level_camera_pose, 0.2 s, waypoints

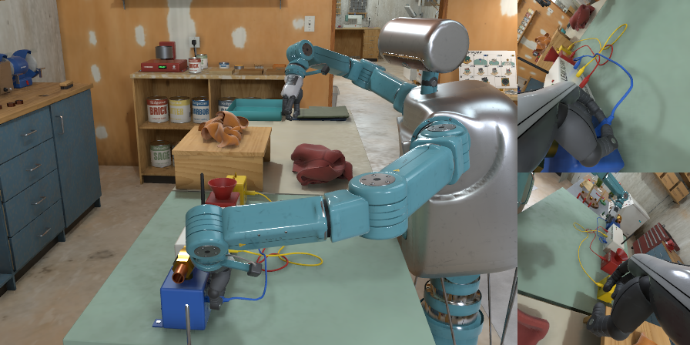R 102 348 1553, 0 100 -1, -41 0 -91, 12, tips 17 27 106, 18 66 108, 6 43 74. L -81 540 844, -13 99 1, -12 -1 -99, 0, tips 19 -36 105, 18 -56 108, 7 -45 63. Camera 570, 0 32 95, 100 0 0
R525587638500600499459500409012t500500500i500500500m500500500 L480635461487599501488499401000t500500500i500500500m500500500

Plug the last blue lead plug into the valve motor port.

R525587638499600500459500409013m500500499 L481635461487599501488500401000t501482490i505518488
